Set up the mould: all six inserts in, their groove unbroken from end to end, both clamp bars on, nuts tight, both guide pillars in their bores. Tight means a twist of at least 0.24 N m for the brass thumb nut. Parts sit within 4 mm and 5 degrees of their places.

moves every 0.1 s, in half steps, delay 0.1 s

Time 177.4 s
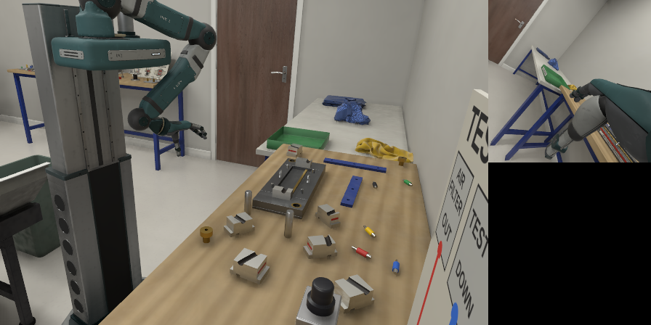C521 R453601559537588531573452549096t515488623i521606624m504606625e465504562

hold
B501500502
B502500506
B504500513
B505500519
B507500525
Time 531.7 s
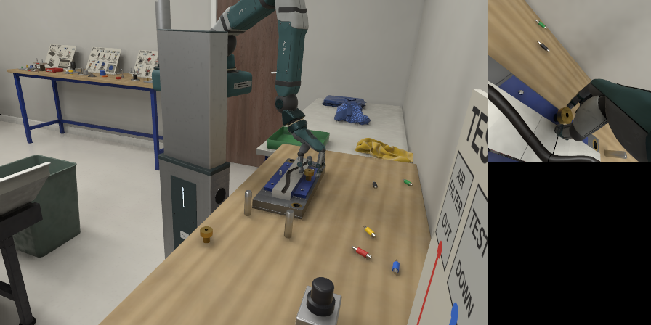C521 R558603505490599486584501446020t515522625i514571627m506543574e530462531

Rt500504499i501487498
Rt501513496i503477493m500500498
Rt502518494i504473491m500500497
Rt501515496i503479493m500500497
Rt501513497i503481494m500500497
Rm500500497
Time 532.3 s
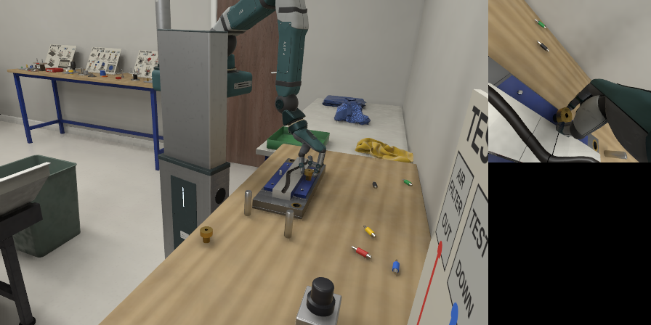C521 R558603504490599486584501446015t515524624i515564627m506543571e530462530

Rm500500497
Ri503482494m500500497
Rt501512497m500500497
Ri503483494m500500497
Rt501514497i503481494m500500497
Rt502518495i504478492m500500497
Rt502522494i505474491m500501498
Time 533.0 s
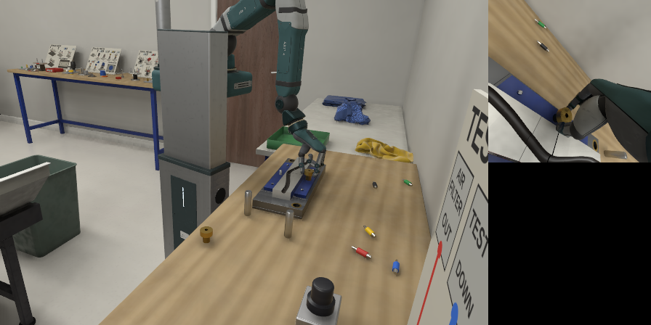C521 R558603504490599486584501446015t515524624i515564626m506544565e531462530

Ri505474490
Rm500501499
R500500506500500500500
Rt502521494
Rt503522494
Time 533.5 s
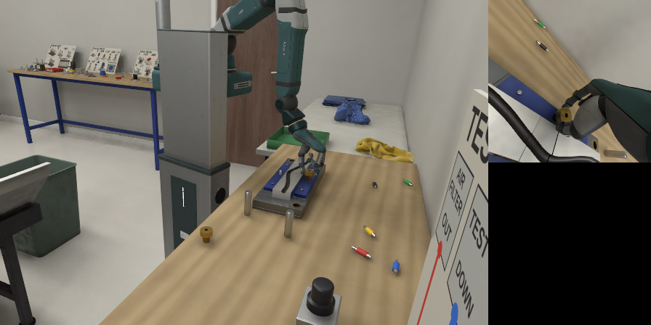C521 R558603504491599486584500445015t516524624i523563627m506545563e530462530

hold
Rt504522494
Rt505520494
hold
R500502506
hold
Rt506521494i496474489
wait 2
Rt507521494i496473489
Rt504512497i495481493
R500500506t500501500i501498500
Rt502498500i508501500
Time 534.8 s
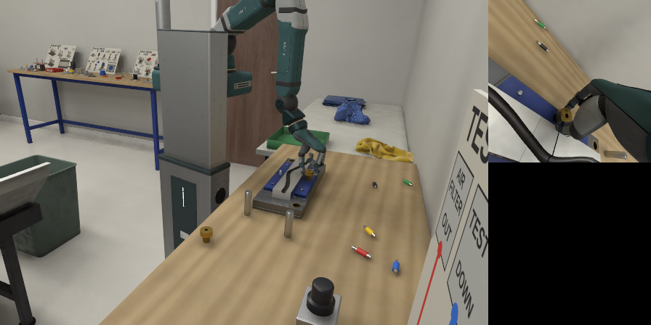C521 R558603505491599486584500446016t515524624i516564627m506545563e531462531

R496498501t502497500i506503500
Rt501491500i503512499m500499502
Ri498513498m500499506
Rt499498500i495509499
Rt499502500i493502499m500500506
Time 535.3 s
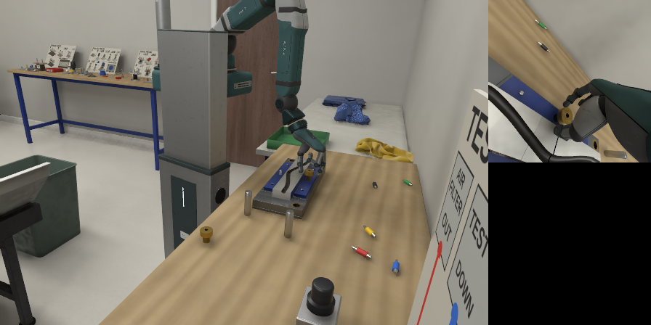C521 R558603505490599486584500446028t516516624i524575626m506544565e531462531

Ri496499500m500499505
Rt499495501i499506501m499500512
Rt499484502i502516502m498509534
Rt500476500i503525499m498537549
Rt500477497m498559541
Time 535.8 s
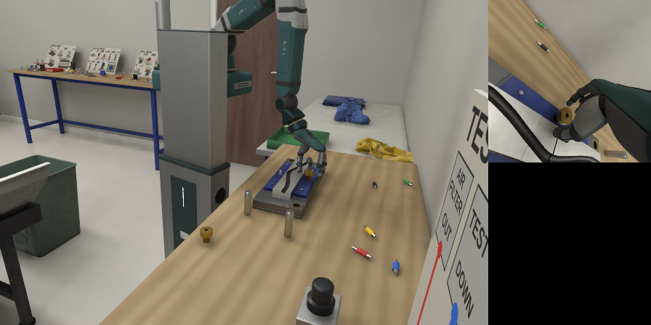C521 R558603505490599486584500446038t515511626i519585627m506543584e530462531

Ri501512497m499552520
Rm500545510
hold
Rm500505499
hold
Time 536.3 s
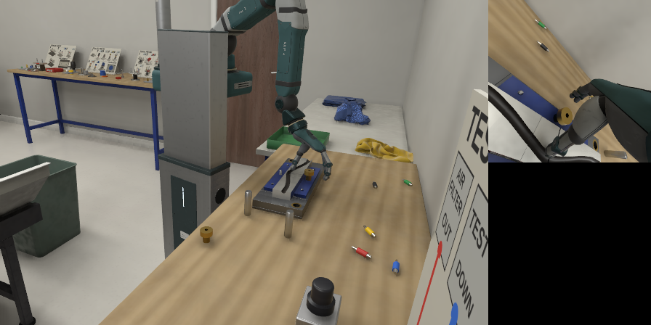C521 R558603505490599486584501446096t515488623i521605624m504606626e531462531

Rm500499500
hold
hold
hold
hold
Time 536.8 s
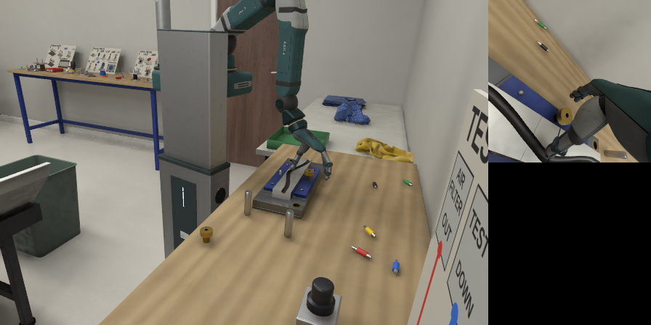C521 R558603505490599486584500446096t515488623i521605624m504607625e530462531

hold
hold
hold
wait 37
R501500502t500511502i500489501m500492500
R501500504t500517502i500485501m500488500
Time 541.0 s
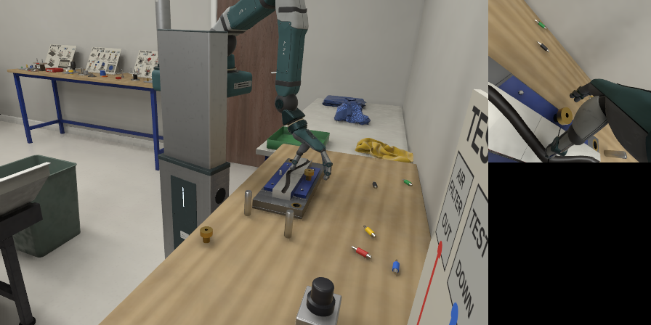C521 R558603505490599486584500446096t515488623i521605624m504606625e530462531

Rt500517501i500487500m500488500
Rt500512500i500489500m500488500
Rt500512500i500488500m500488500
Rt500512500i500488500m500488500
Rt500506500i501494500m500488500
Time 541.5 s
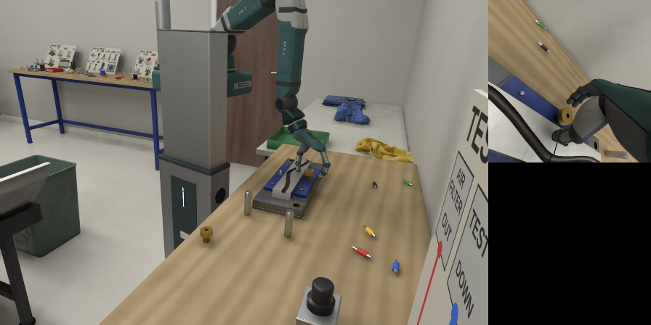C521 R558603505491599486584500446058t515511624i521582625m504586625e531462531

Rt500503500i501495500m500495500
Rt500502500i500497500m500495500
Rt500501500m500499500
Rt501513498i499491499m500494499
Rt501505499i500496499m500498499
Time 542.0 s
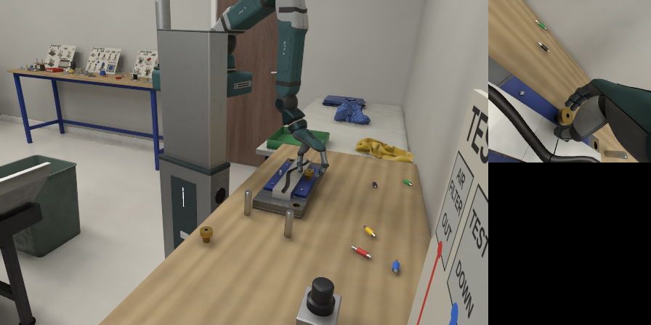C521 R558603505491599486584500446044t515517624i521575625m504577625e531462531

Rt501514498i500491499m500494499
Rt500496501i500497501m500496501
Ri500498501
Ri500503501m500496501
Ri500503500m500495500
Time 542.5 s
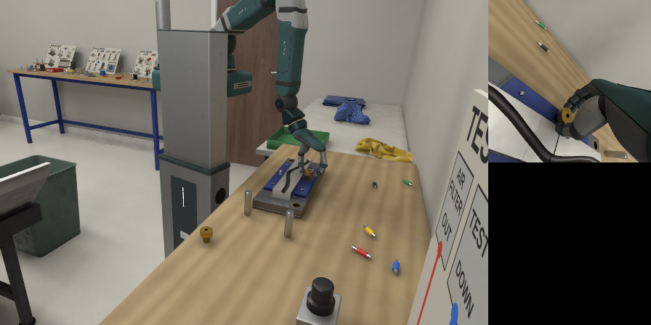C521 R558603505491599486584500446033t515521624i521568626m504570626e531462531

Rm500494500
Rm500494500
Rm500494500
Rt501514497i500491498m500496498
Rt502527493i500482495m500492496
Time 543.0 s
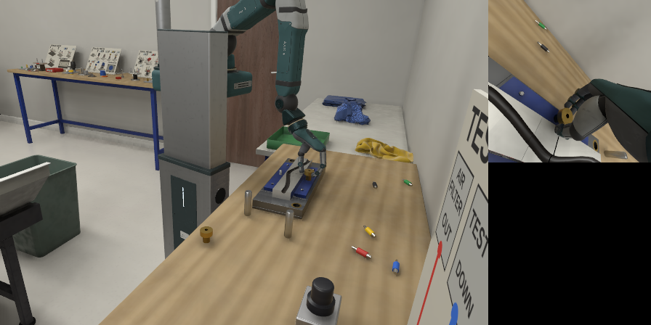C521 R558603505491599486584500446032t515520624i521571625m504564626e531462531

Rt503535487i499477492m500489494
Rt502526492i499485495m501490495
Rt502523493i499486496m501490496
Rt503526492i500484495m501489496
Rt504528490i500483494m500488495
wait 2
R500500500502504499500i499483494
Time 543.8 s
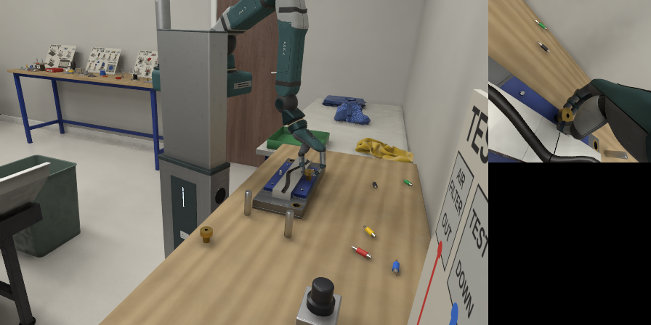C521 R558603505491599486584500446024t515526624i521565625m503564625e531462531

R499500498503508497500
R499500498505510497500t504531488i499481493m501487495
R499500498505510497500t505533487i499480493
R499500496505510497500
R497500497503508497500
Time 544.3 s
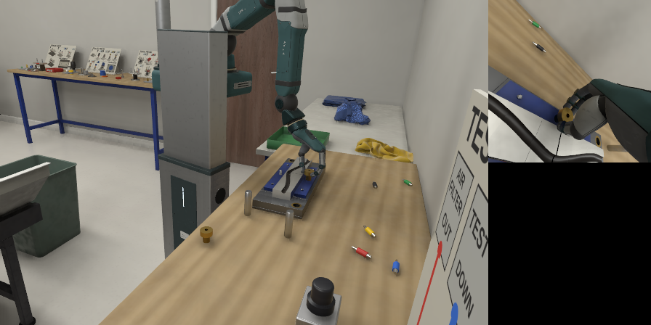C521 R558603505493599491580501440023t514526624i522565625m503563625e530462531

R497500497503508497500
R499500496505510497500
R499500496505510495500
R497500497505510495500
R497500497505510497500
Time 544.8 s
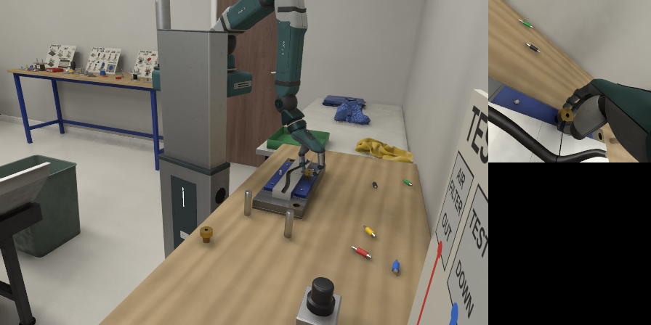C521 R558603505496600495575500433023t514526624i522565625m503563625e530462530

R497498497505510497500
R497498497505510495500
R497500497503510495500
R497500497505510495500t508533487i497480492
R497498497505510497500
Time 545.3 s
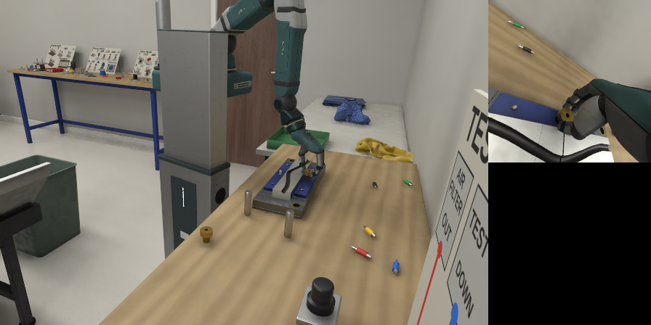C521 R558603505500600500569500427022t513526624i523564625m503563625e529462530

hold
hold
hold
hold
hold
hold
hold
Rt509533486
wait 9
R497500495501506496500
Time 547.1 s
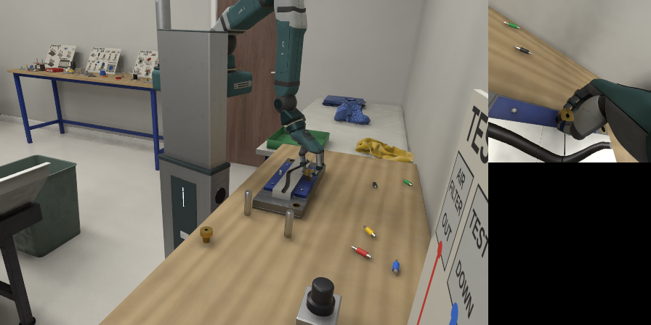C521 R558602505501600502567501425022t514526624i521565625m503563625e529462530

R495500495502510493500
R495498495503510495500t509533486
R495498495505510495500
R495498495505512495500
R495500495505510495500
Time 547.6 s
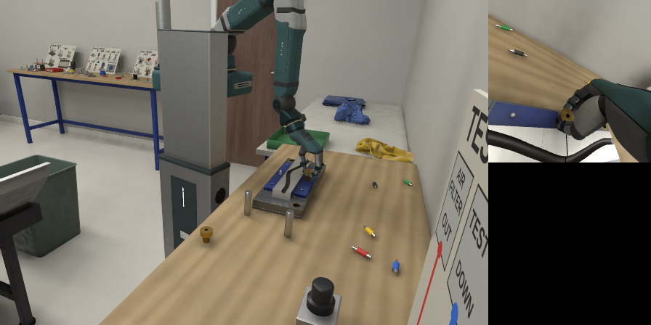C521 R558602505506600504561500421023t514526624i521564625m503564625e529462529

R495500495503508497500
R495498495501506498500
R495500495501506498500
R495500495501506498500
R500500500500500500500
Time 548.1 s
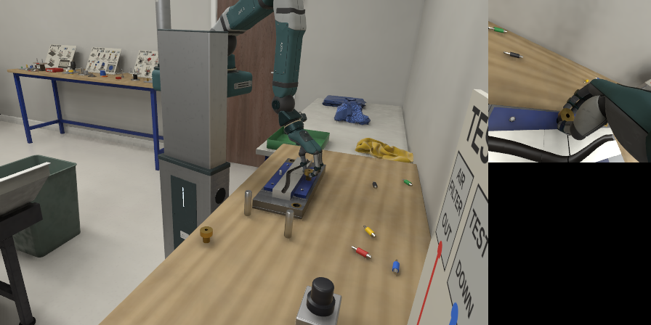C521 R558602505509599505557500418023t514527624i521564625m503564625e529463529

hold
hold
hold
hold
hold
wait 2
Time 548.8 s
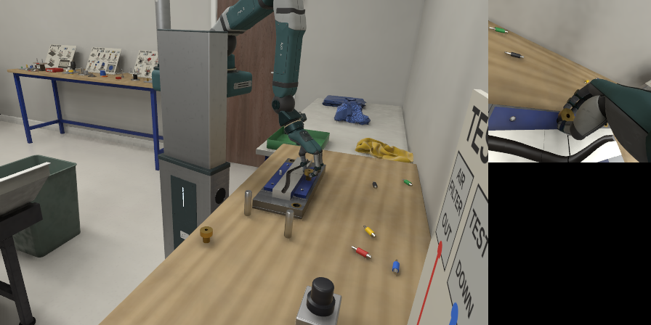C521 R558602505508600505558499419023t514527623i520564625m503564625e529463529

R498500499
hold
hold
Rt510533487
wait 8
Rt509532488m502488496
Rt505516496i500491497m501494498
Rt500499500i500501500m499500500
Rt500498500i500502500m499502500
Rt500496500i499504500m500504500
Rt501490499i499512500m501512499
Rt501490500i500515500m501513499
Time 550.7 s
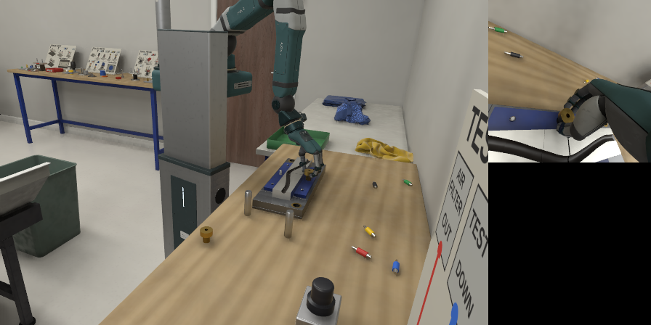C521 R558602505508600505558500418030t515523624i521568625m503568625e529463529

Rt500494500i501509500m501509500
Ri501501501m501503501
R502492499
R502482499t500501501i500498500m500499500
R498472501
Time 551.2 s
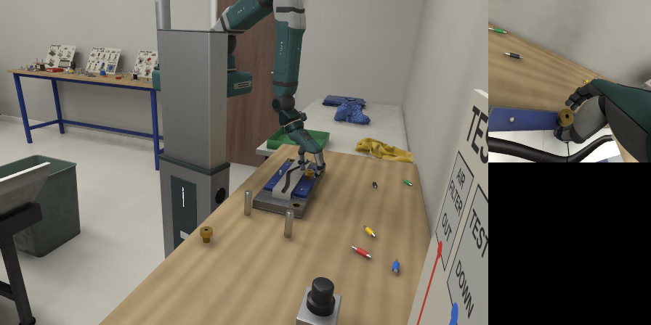C521 R558601505508599505557499418048t515515624i521578626m504579626e529462529

R495462503t500499501i500501500m500501500
R486462508499498502500t500487500i500513500m500513500
R473470514497496505500i500513500
R463480518497494505500
R462486520495494505500
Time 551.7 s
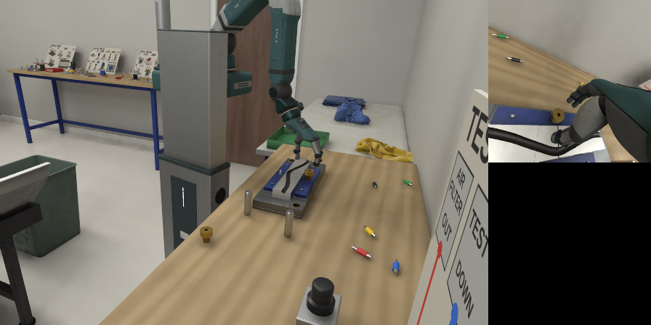C521 R554593507506600504559499419069t515505625i521589626m504589626e524453533

R462490522497494505500
R461494525498494507500
R464496522497496505500
R473498515497496505500
R484500508
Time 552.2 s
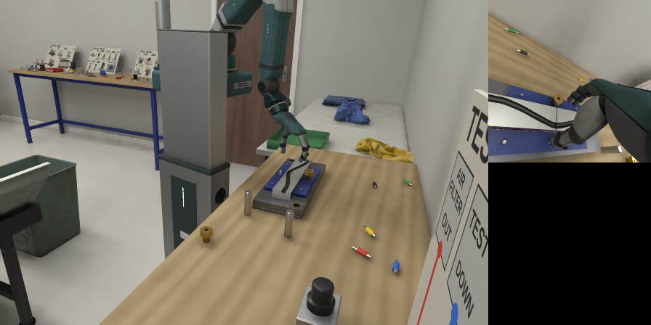C521 R544590513501600501563500422073t515503624i521590625m504591625e521450534

hold
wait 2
R501500502i499501500m500498500
Rt500496500i498506500m500484495
Rt500491500i496511500m501462478
Rt500487499i495513499m502459461
